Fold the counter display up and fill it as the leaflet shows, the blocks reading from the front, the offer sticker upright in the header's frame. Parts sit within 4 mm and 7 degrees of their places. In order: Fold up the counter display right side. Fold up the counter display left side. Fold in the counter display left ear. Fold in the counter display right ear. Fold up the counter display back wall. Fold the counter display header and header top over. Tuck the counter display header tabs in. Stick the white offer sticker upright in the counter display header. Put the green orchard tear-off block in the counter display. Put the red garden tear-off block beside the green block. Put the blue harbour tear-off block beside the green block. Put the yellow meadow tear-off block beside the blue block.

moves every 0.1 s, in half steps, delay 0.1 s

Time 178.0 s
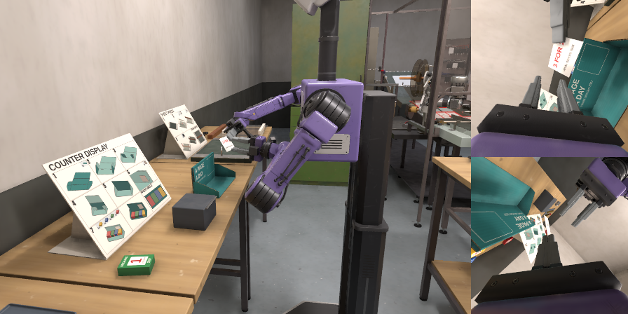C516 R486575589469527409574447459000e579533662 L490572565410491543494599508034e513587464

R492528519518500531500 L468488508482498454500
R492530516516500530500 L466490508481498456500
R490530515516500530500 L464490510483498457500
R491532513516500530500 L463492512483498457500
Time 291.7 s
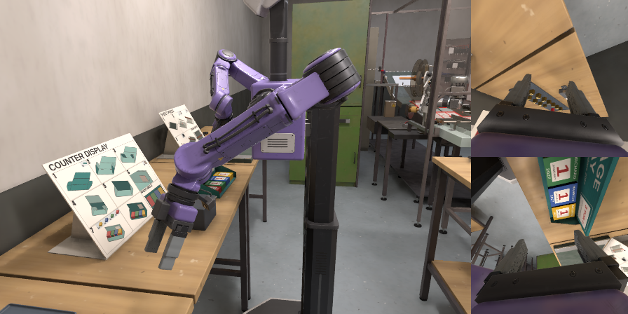C516 R489579576513589543404500529094e485491627 L448596398461589475556501417070e542504412

B470500500
R508498498499500502500 B455500500
B445500500
B440500500
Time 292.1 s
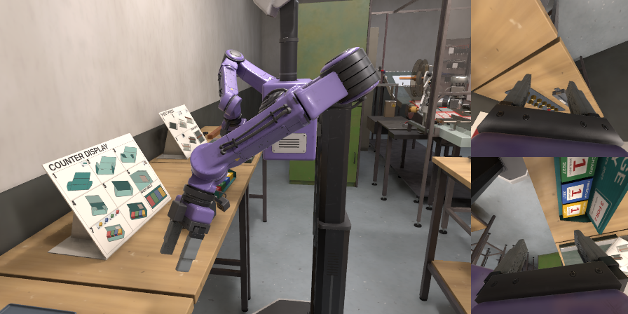C516 R501580574513589543404500529094e495491625 L460596396462589475556501417070e552504410

B441500500
B447500500
B459500500
B475500500
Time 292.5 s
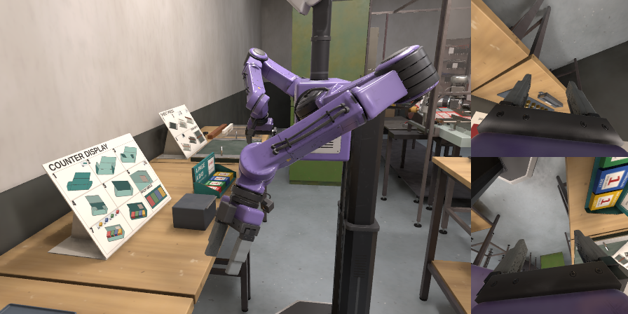C516 R525579569512590543404499529094e518491621 L484595392461589475556502417070e575504406

hold
hold
hold
hold
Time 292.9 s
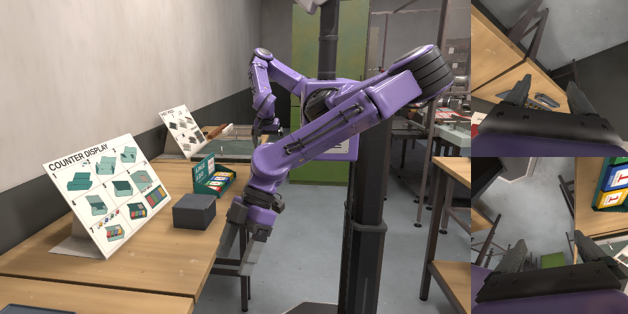C516 R528579569512590543404499529094e525491620 L488596391461589475556501417070e581504405

hold
hold
hold
hold
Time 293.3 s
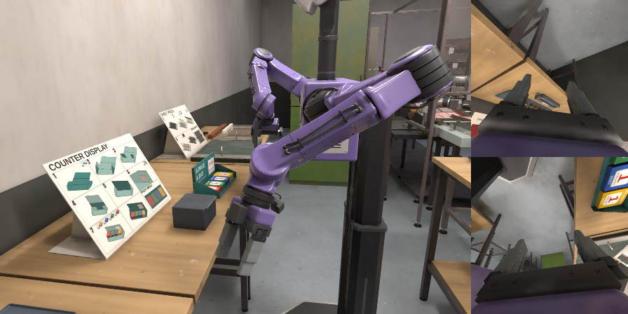C516 R529579569512590543404499529094e525491620 L488595391461589475556501417070e581504405

hold
hold
hold
hold
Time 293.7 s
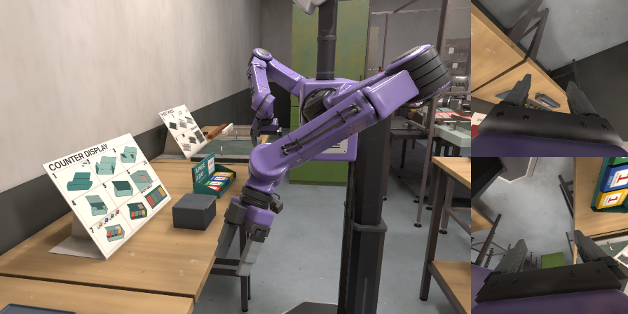C516 R528579569513590543404500529094e525491620 L487596391461589475556501417070e581504405

hold
hold
hold
hold
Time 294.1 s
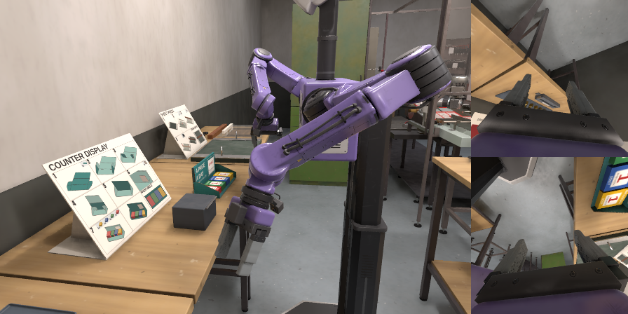C516 R528579569513590543404500529094e525491620 L487596391461589475556501417070e581504405

hold
hold
hold
hold
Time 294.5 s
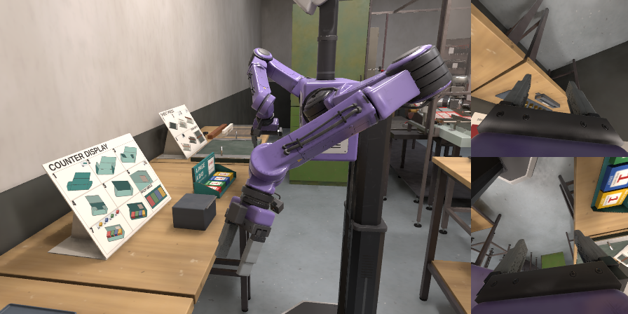C516 R529579569513590543404500529094e525491620 L488596391461589475556501417070e581504405

hold
hold
hold
hold
